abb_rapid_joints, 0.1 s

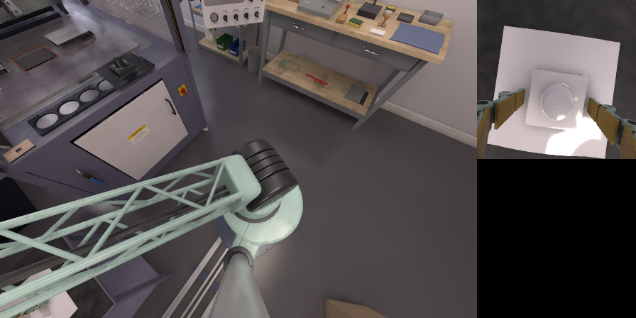R joints -56 66 74 -10 38 72, 600 785 749, 12 -2 -99, -14 -99 0, 134. Torso joints 155. Base. Camera 9 154 1564, 21 -40 -89, -88 -47 0
MoveAbsJ [-56.2,65.5,73.7,-10.2,38.0,72.2], vmax, fine, tool0;
g_MoveTo 134.0;
Set_torso [155.0];
Set_base [0.0,0.0,0.0];

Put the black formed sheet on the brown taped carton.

MoveAbsJ [-56.2,65.0,73.9,-10.1,38.4,72.1], vmax, fine, tool0;
g_MoveTo 156.0;
Set_base [0.1,0.1,0.0];
